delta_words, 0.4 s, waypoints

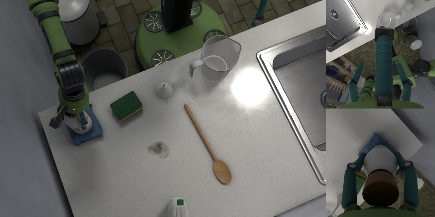R -270 1055 204, -14 94 -31, -98 -17 -7, 72. L 220 732 418, 0 100 0, -92 0 -39, 102. Camera 2055, 0 98 21, 100 0 0

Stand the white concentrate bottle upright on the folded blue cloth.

R right 0 open 30 L away 1
